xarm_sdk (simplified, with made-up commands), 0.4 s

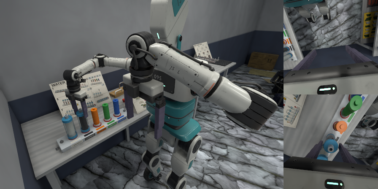R 450 -367 967, 0 0 -100, -36 93 0, 71. L 406 170 1186, 0 0 -100, 0 100 0, 128. Base. Camera 669 468 1516, -58 -66 -48, -74 67 -2
right.set_servo_cartesian([449.9, -366.9, 966.8, 179.9, 0.1, -158.9])
right.set_gripper_position(471)
left.set_servo_cartesian([406.0, 169.9, 1185.6, -180.0, 0.0, -180.0])
left.set_gripper_position(850)
base.move(0.0, 0.0, 0.0)

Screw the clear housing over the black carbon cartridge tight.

right.set_servo_cartesian([449.5, -366.4, 966.8, 179.8, 0.1, -159.1])
right.set_gripper_position(433)
left.set_servo_cartesian([406.0, 169.8, 1185.6, -180.0, 0.0, -180.0])
base.move(-0.1, 0.0, 0.0)
